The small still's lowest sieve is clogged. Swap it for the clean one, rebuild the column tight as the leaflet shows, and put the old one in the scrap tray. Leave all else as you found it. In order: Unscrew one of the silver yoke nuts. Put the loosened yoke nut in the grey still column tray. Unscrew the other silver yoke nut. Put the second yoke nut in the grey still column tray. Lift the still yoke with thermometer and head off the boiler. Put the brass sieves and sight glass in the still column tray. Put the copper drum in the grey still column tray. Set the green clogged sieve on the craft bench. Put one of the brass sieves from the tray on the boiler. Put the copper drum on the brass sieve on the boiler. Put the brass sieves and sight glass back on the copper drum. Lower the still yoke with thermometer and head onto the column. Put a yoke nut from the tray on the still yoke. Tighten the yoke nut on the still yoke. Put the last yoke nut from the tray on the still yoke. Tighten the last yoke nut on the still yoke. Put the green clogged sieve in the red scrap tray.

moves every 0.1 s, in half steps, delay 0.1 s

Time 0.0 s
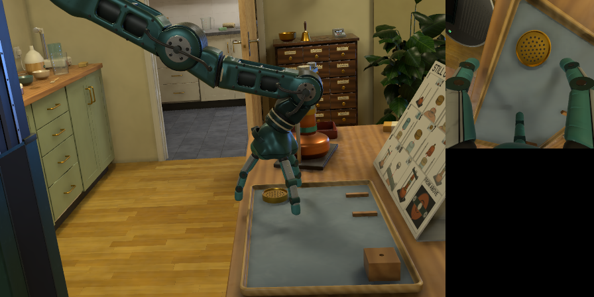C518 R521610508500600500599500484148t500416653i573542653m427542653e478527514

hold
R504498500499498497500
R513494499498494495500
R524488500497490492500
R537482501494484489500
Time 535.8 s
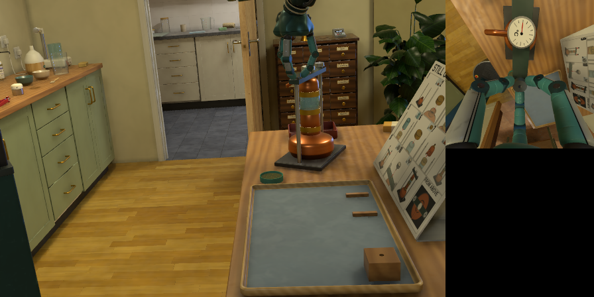C518 R542556574500600500551500414020t500481652i516510652m485508652e486492549

R500498500500508500500i484491491
R500498500500522500500m515491491
R500498500500542500500
R499498502500560500500
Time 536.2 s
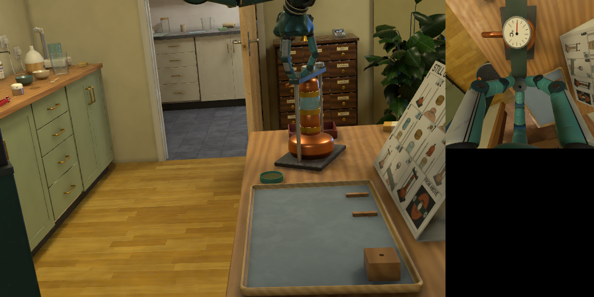C518 R542556574500600500537500407020t500481652i516509652m485508652e483500549

R499498502500570500500
R500498500501572498500
R500498500501574498500
R500498500500574500500
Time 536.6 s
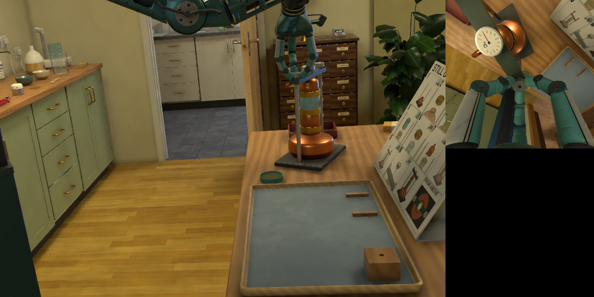C518 R542556575500600500487500401020t500481652i516509652m485508652e476515548

R499498502500572500500
R499498502500572500500
R500500500500572500500
R500500500498572499500
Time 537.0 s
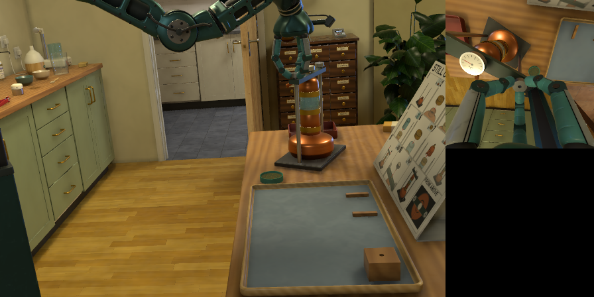C518 R542556575500600501439500421020t500481652i516509652m485508652e471523549

R500498500498564499500
R500498500500550500500
R500498500500530500500
hold
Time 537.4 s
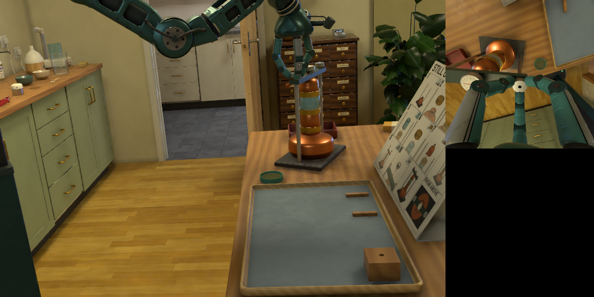C518 R542556575500600500415500448020t500481652i516509652m485508652e468525552

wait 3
R499498497
hold
R499496497500502500500
hold
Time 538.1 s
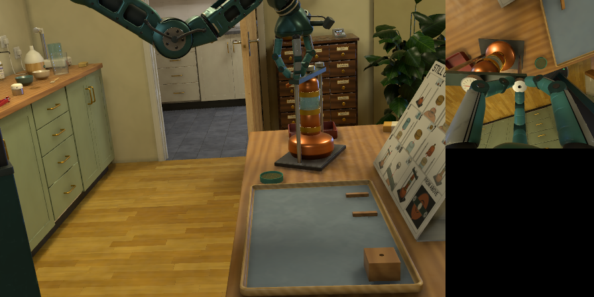C518 R542556575500600500414500449020t500481652i516509652m485508652e468525552

hold
Rt500508496i489494494m511493494
Rt500502499i497498499m503498499
R498496499t500499500i501500500m499500500
Rt500499500i501501500m499501500
R498498499t500499500i502501500m499501500
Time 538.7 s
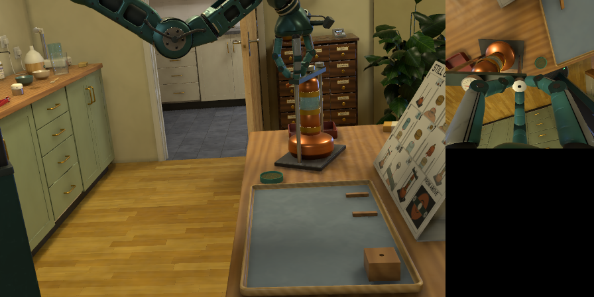C518 R542555575500600500414500449024t500479652i518510653m484509653e468525552

Rt500498500m498501500
Rt500496500i503502500m497502500
Rt500496499m497502499
Rt500498500i503502500m496502500
hold
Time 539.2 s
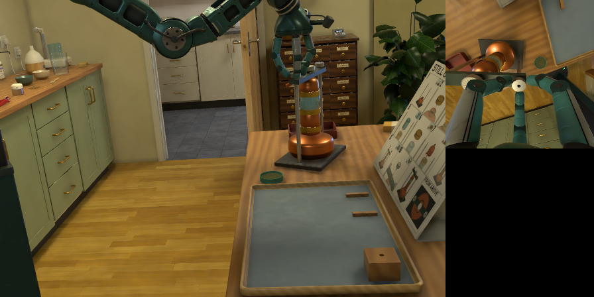C518 R542555575500600500414500449031t500475652i520512652m481511652e468525552

R500500500500494500500
R500500500500476500500
R500500500500452500500t500499500
R501500498500424500500
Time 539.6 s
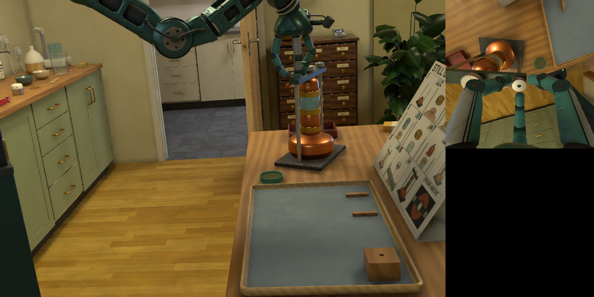C518 R542555575500600500420500440034t500475652i522513653m479512652e469524551

R501500498500402500500
R501500498500392500500
R502500501502390501500
R502498501502394501500
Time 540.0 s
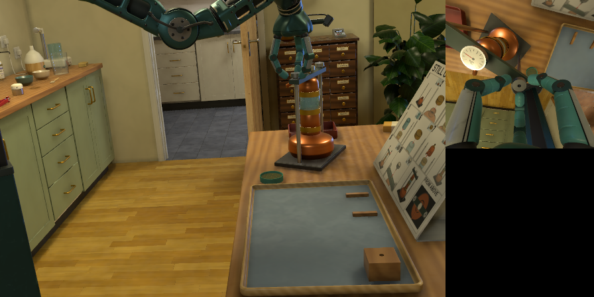C518 R541556574500600499478499403034t500474652i522513653m479512652e476515548

R502498501502400501500
R502498501500416500500
R502498501500438500500
R499500502500466500500
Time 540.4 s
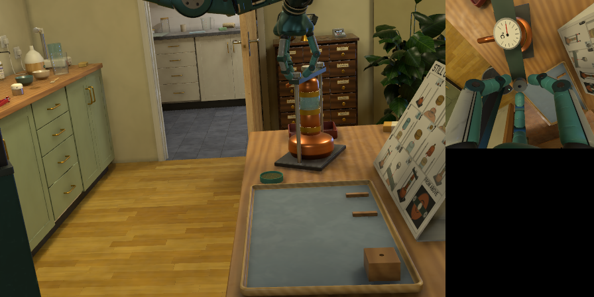C518 R542555575500600500542500409034t500474652i522513653m479512652e485496549

R497500501500486500500
R498500499
hold
Rt500501500i498499500m502499500
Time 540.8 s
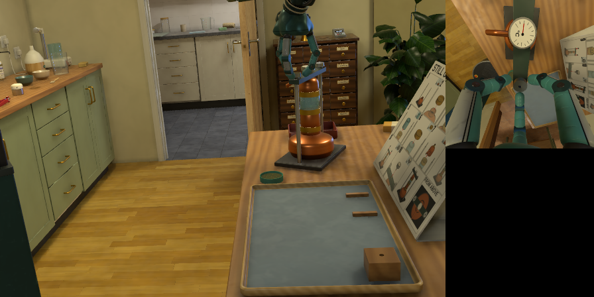C518 R542555575500600500552500414034t500474652i522513653m479512652e486492550

Rt500504500i495497500m504498500
hold
Rt500504500i495497500m504498500
Rt500504500i495497500m504498500
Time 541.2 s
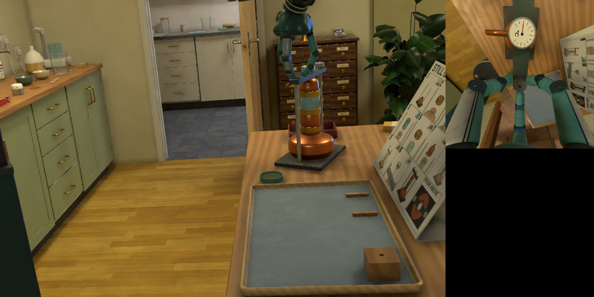C518 R542555575500600500551500414026t500478652i518510653m482510652e486492550

Rt500504500i499500499m504498500
Rt500504500i500500499m505497500
Rt500502499i494497497m504498498
Rt500506497i487493495m509495495
Rt500508496i484491493m512493493
R500500500500502500500i486492493
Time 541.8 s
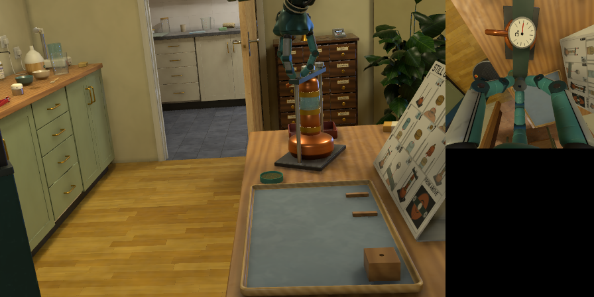C518 R542555575500600500551500414021t500481652i517510653m485509652e486492550

R498500499500514500500m511494494
R498500499500528500500i487493494
R497500501500548500500
R497500501500564500500t500509496i486492493m513493493
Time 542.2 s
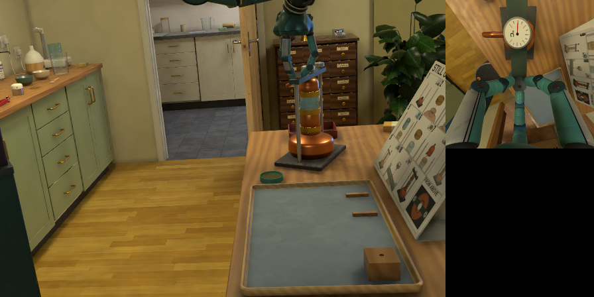C518 R542555575500600500534500406020t500481652i516509653m485509652e483502549

R498500499502570501500t500510495i484491491m514492492
R498502499502572501500t500511494i482490490m516491491
R499500502500574500500
R499500502498574499500i483490491
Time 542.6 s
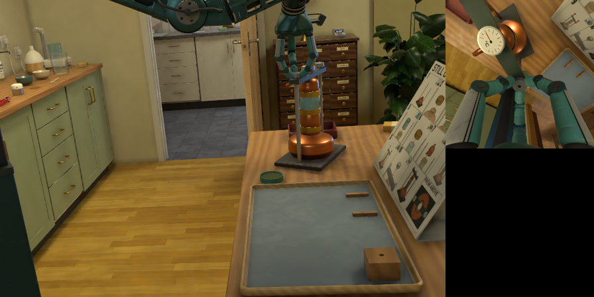C518 R542555575500600500483500401020t500481651i516509652m485509652e476515548

R499500502500572500500t500511495
R498500499500572500500t500509497i485491493m513493493
R498502499500574500500t500508497i487492494m512494494
R500502500500572500500t500510496i486491493m513493493
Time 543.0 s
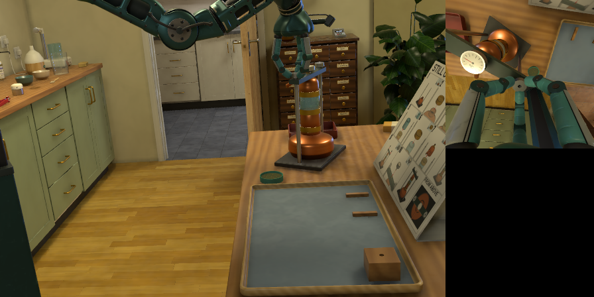C518 R542555575500600500441500419020t500481652i516509653m485509652e471523550

R500500500500558500500t500509496i487492493m512494494
R498500499498544499500t500510496i486491493m513493493
R500500500498524499500t500511495i484490491m515492492
R500500500500508500500t500508497i488493494m511494495
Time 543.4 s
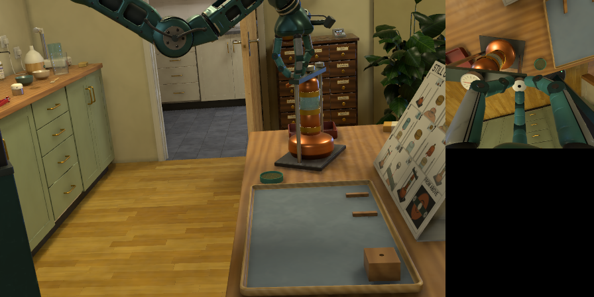C518 R542555575500600500415500448020t500481652i516509653m485509652e468525552

R498500499
Rm511494494
R500502500500500500500t500507497i490494495m509495495
R500500500t500503499i496498499m503498499
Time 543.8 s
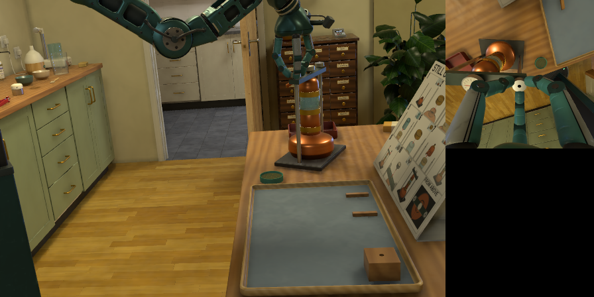C518 R542555575500600500414500449021t500481652i516509653m485509652e468525552

Rt500499500i501500500m499500500
Rt500499500
Rt500498500i501501500m499501500
Rt500498500i502501500m498501500
Rt500495500i505503500m495503500
Ri505503499m495503500
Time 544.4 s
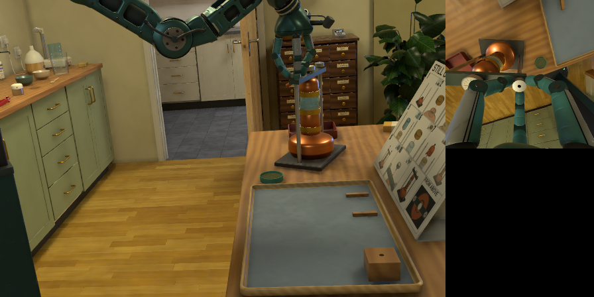C518 R542555575500600500414500449030t500476652i520512653m481511653e468525552

Rt500498500
hold
R500500500500498500500
R500500500500480500500
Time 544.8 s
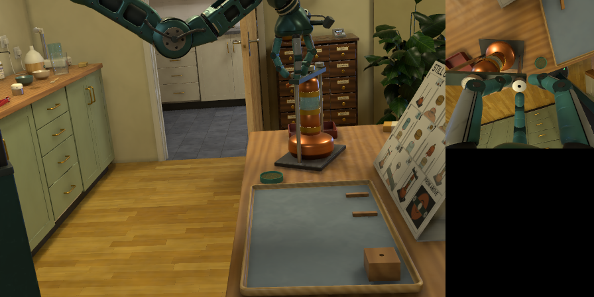C518 R542555575500600500414500448035t500475652i523513652m478513653e468525552

R500500500500458500500t500499500
R500500500500430500500
R500500500500406500500i499500500
R501500498500394500500
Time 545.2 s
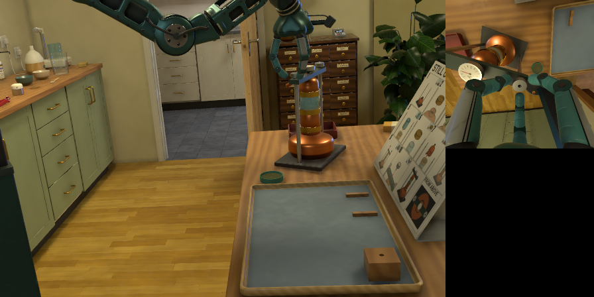C518 R542556575500600499455500411035t500474652i523513652m478513653e472522549

R503500499500390500500
R503498499502392501500
R502498501502396501500
R500498500502414501500
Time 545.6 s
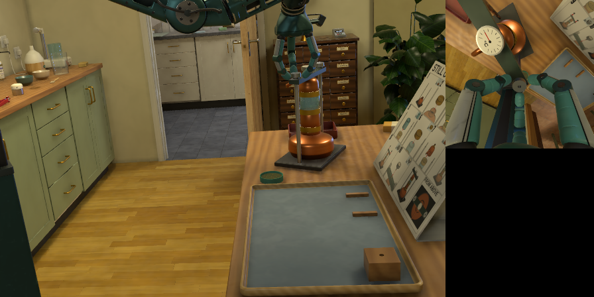C518 R542556574500600500521500402035t500474652i522513652m478513653e481507548

R500498500500434500500
R498500499500460500500
R497500501500482500500
hold
